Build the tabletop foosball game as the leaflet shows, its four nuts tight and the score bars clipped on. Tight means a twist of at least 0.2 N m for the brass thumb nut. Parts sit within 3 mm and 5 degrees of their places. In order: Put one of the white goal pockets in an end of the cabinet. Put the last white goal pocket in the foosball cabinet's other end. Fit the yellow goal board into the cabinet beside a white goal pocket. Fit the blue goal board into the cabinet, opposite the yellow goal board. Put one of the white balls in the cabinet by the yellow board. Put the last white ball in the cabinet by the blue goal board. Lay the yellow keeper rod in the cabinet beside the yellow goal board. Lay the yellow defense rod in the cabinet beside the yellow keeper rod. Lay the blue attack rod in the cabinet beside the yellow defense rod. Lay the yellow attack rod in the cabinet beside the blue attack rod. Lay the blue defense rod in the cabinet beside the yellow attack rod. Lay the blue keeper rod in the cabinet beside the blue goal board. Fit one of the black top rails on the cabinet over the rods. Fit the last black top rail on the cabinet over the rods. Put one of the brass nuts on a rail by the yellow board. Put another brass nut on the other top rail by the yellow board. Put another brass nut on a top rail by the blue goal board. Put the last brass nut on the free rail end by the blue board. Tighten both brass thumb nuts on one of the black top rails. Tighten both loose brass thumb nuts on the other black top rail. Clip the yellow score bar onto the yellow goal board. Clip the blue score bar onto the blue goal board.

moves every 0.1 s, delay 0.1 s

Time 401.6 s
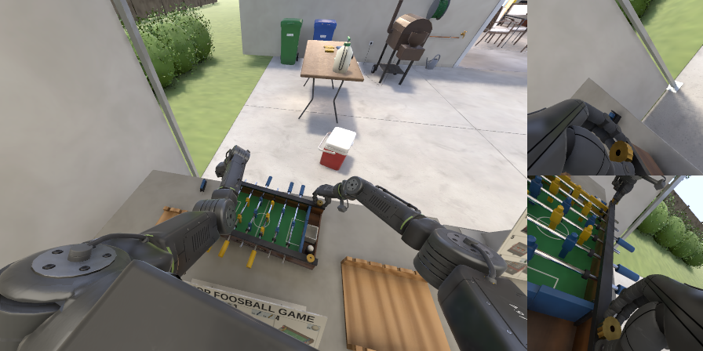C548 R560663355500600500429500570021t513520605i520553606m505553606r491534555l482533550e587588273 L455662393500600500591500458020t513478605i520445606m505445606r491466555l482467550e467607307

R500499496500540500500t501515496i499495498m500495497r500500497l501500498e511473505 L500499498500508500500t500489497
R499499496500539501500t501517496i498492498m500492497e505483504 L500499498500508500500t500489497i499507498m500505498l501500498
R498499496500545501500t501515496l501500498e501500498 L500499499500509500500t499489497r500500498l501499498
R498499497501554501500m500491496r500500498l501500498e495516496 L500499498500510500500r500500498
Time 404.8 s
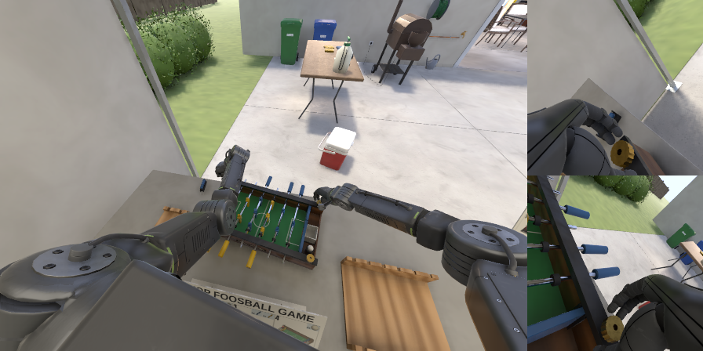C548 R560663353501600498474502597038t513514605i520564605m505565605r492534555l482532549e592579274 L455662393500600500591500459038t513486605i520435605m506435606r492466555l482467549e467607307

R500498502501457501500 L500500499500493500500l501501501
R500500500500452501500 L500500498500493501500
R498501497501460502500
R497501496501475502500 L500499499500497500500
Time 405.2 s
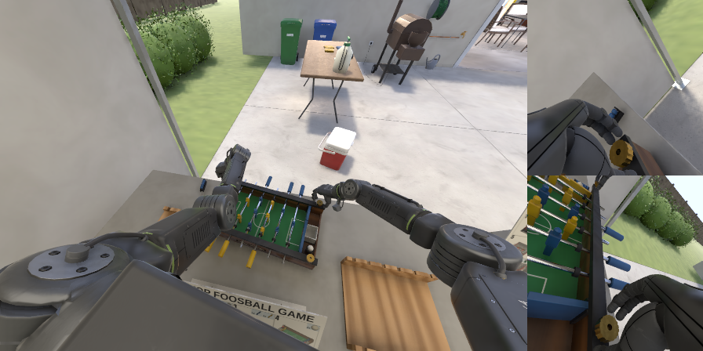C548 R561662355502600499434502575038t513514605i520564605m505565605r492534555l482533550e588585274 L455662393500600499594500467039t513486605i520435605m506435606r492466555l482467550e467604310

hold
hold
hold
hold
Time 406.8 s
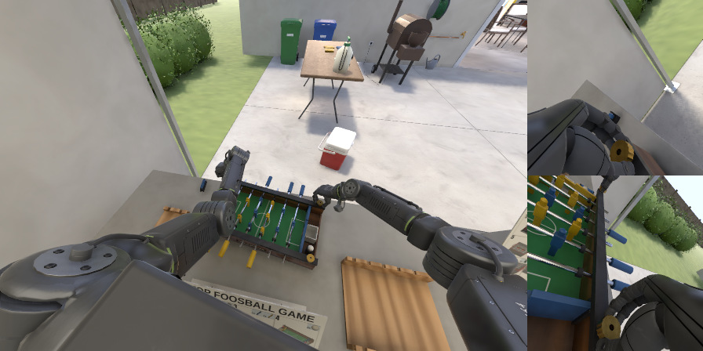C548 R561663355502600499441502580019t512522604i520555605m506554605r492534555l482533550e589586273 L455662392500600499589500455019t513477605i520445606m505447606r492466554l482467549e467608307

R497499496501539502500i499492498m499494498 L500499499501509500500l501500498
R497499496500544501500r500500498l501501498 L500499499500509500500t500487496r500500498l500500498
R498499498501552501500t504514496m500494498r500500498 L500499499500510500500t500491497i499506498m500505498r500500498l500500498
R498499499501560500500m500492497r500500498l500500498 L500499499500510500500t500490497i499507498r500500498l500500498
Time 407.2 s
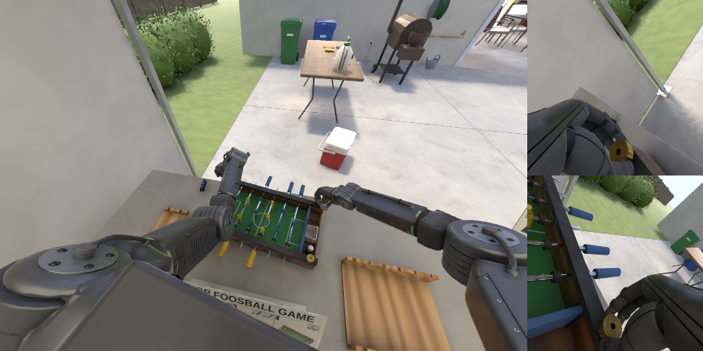C548 R561663354501600498482502598017t510525604i520555605m505554605r492534552l483533547e592580273 L454662392500600499585500447018t513477604i520445605m505447605r492466552l483467546e466610304

R499498499502566500500t506513496i498491497r500500498l500500498 L500499499501510500500t501488497m500506498r500500498
R499498499502569499500e461522512 L500499499500510500500t501486496i499508498m500507497r500500498l500499498
R499498499501570499500t506514496r500500498l500500498e451514519 L500499499500511500500m500508497r500499498
R499498499500569499500 L500499499500511500500
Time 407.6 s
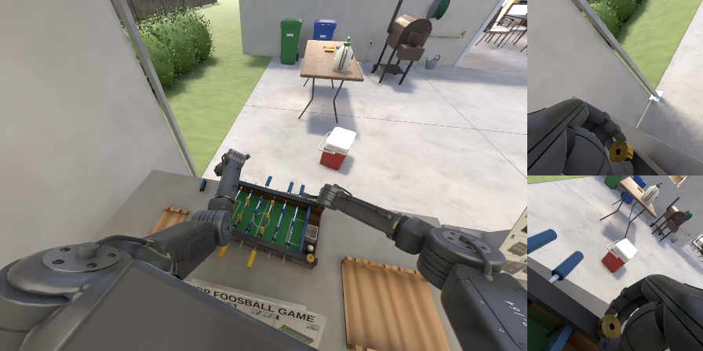C548 R561663354500600500551501586017t511524604i519554605m505553605r492534550l482533545e587587274 L454662393500600500578500438018t512477604i520445605m505447605r492466549l482467544e465612302

R499498499500568499500i499493498m500495498r500501498l500501499 L500499499500511500500l500499499
R499498498500554499500 L500499499500508500500t501490498i499507498m500506498r499499499
R499498497500534499500 Lt501491498m500505498
L500499499500502500500i499506498
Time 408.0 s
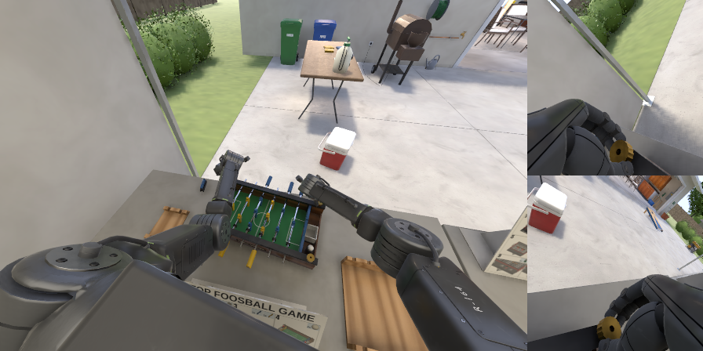C548 R561663355500600501594500534018t510523604i519553605m505552605r492535548l482534544e569590280 L455662393500600500571500429018t513477604i520445605m505447605r492465548l482465543e464614300

Rt507517495r499501499l500501499 Lr500499499
hold
hold
R500499499500500500500
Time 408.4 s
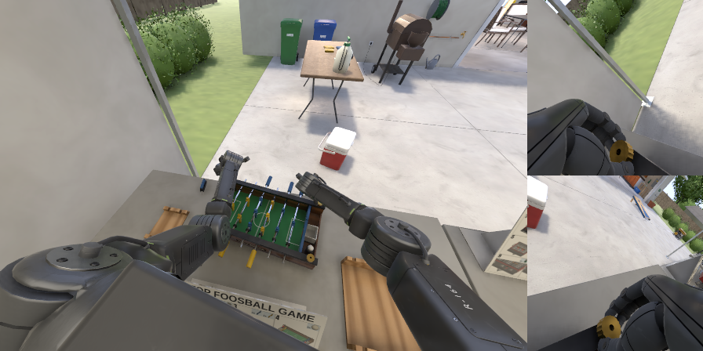C548 R561663354501600501596499527017t511523604i519554605m505552605r491536547l482535543e564590281 L454662393500600500570500429018t513477604i520446605m505447605r491464547l482465543e463614300

hold
hold
hold
R500498498499498501500t505512497i500495498m500496498 L501499499500498500500t500493498i499505499m500503499
R499498498499495501500t502504499i500498499m500499499 L501499499500495500500t500498500i500502500m500501500
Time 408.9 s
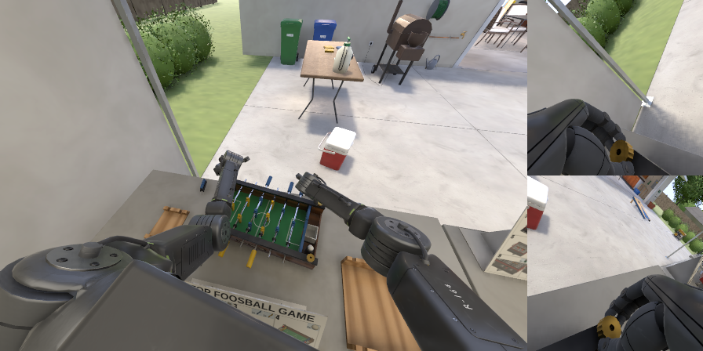C548 R561663355501600501596499527017t511523604i519554605m505552605r491536547l482535543e564591282 L455662393500600500570500429018t513477604i520445605m505447605r492464547l482465543e463614300

R499497498499489501500t500499500i500501500m500501500 L501498499500488500500t500501500i500499500m500499500
R500497498499480501500t500498500m500501500 L500497498500482500500t500501500i500499500m500499500
R500497498499465500500t500498500i500502500m500502500 L500497499500482500500t500502500i500498500m500498500
R500498498499451500500t500498500i500502500m500502500e549494485 L500497499500485500500t501502500i500497500m500498500
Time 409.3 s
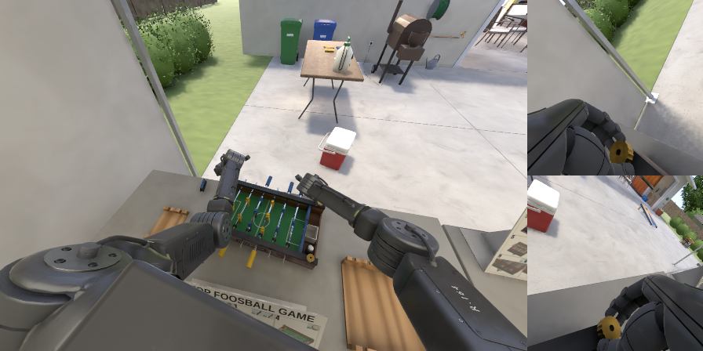C548 R561662354501600501593499537021t511522604i520556605m504555605r491536547l482535543e568591280 L455662393500600500577500436022t512479605i520444605m505446606r492464547l482465543e465613302

R500498497499441500500t500495500i500505500m500506500r500500501l500499501 L501497499500489500500t501505500i500494500m500493500r500501501l500500501
R500499496499436501500t501493500i500507500m501510500r500498503 L500498499500490500500t501508500i500493500m500491500r500502503l501502502
R500499496499435501500i500506500m501508500r500499505l500498504e542484484 L500498499500491500500t500506500i500494500r500501505l500501504
R500499497499435501500t501497500m501504500r500499503e532480490 L500498498500491500500t500502500l500501503
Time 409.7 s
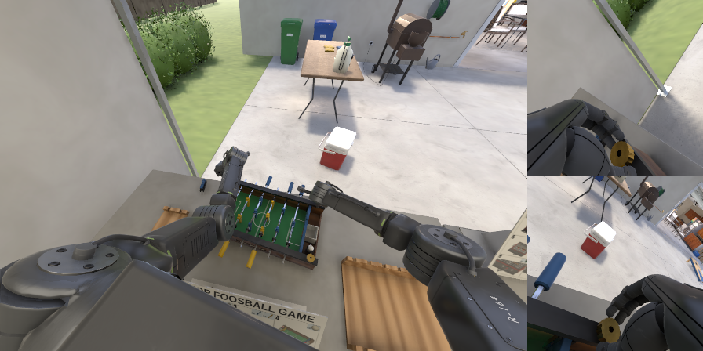C548 R560661354501600500556500583031t511517604i520561605m504561605r491535548l482534543e584588275 L455661393500600500586500449032t513484605i520439605m505439606r492465548l482466544e466610305

R500499498500440501500t501499500r500500502 L500499498500492500500r500500502
R501499498500445501500r500500502l501499502 L500498499501493500500r500500502l500500501
R502499499501451501500l501499502 L500499499500493500500m501500500l500500501
R502498502501457501500r500500502 L500500498500493500500r500500502l500500501
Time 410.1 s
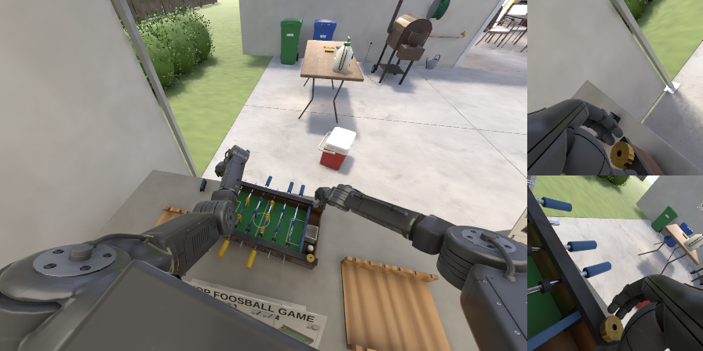C548 R560662354501600498490502599038t512514604i520564605m505565605r491534552l482533547e593582272 L455662393500600500590500457038t513486605i520435605m505436606r492466552l482467547e467607307

R502498503502460501500i500501500r500500502l500500501 L500501498500493500500r500500502l500500501
R500498503501457501500l500500501 L500501498500493500500l501500501
R500499500501453501500r500500502 L500501498500493500500l501500501
R499500498501460502500l500501501 L500500498500494500500r500500501l500500501
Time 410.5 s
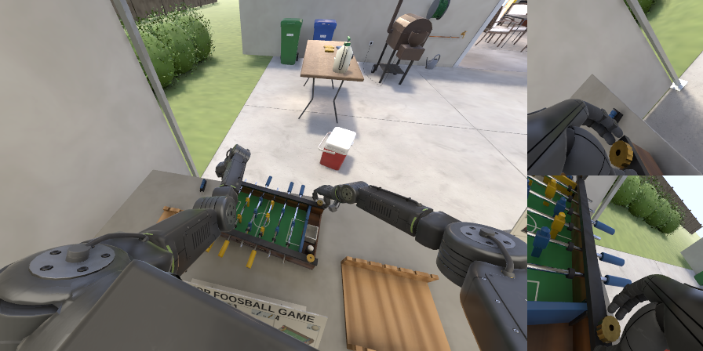C548 R561662355502600499445502584038t512514604i520565605m505565605r491534554l482532549e591583273 L455662393500600500594500465038t513486605i520435605m506436606r492466554l482467548e467605309

R498500497501475502500 Ll500500501
Ll500500501
hold
hold
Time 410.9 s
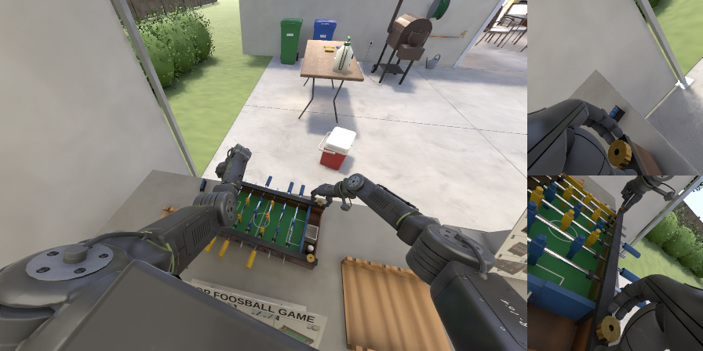C548 R560663354500600500420500560038t512514604i520565605m505565605r491534556l482533550e584588275 L455662393500600500595500470038t513486605i520435605m506436606r492466555l482467549e467603310

hold
R500499498500501500500t500504500i500497500m500496500 L500499498500502500500t499496500i500504500m500505500
R500500498500502500500t500505500i500496500m500495500 L500498498500503500500t499495500i500505500m500506500
R500500498500504500500i500496500m500495500 L500498499500504500500t500495500i500505500m500506500
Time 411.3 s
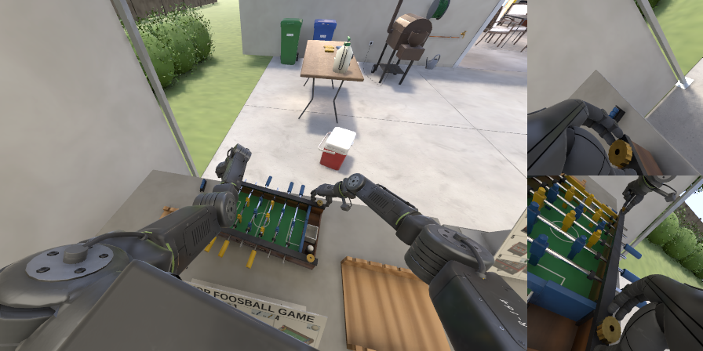C548 R560663355500600500420500560035t513516604i520563605m505563605r491534556l482533550e583588275 L455662393500600500595500469034t513484605i520437605m506438606r492466555l482467550e467603310

R500499498500504500500t500504500i500496500m500495500 L500498499500504500500t500495500i500505500m500506500
R500499498500504500500t500504500i500496500m500495500 L499499498500504500500t500496500i500506500m500506500
R500498498501505500500t500504500i500496500m500495500 L499499498500505500500t500496500i500506500m500506500
R500498498501506500500t500504500i500496500m500495500 L499499498500506500500t500495500i500506500m500501499
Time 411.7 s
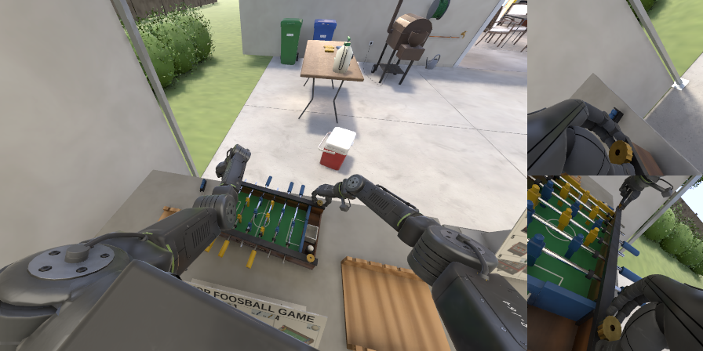C548 R560663355500600500423500563025t513520604i520558605m505557605r491534556l482533550e584588274 L455662393500600499594500465022t513479605i520444606m506445606r492466555l482467550e467605309

R500498498500509500500t500499500i500496500m500495500 L500499498500507500500t500500499i500506500
R500499498500519500500i500496500m500499500 L500499498501508500500t500496499i500502499m499504498
R500499498500531499500i500496500m500500499 L500499498501508500500t500491497i499504498m499507498r500500498l500500499
R501499497500539500500t500502500i500499500m500498499 L501499498501508500500t500488497i499505498m500508498l501500498
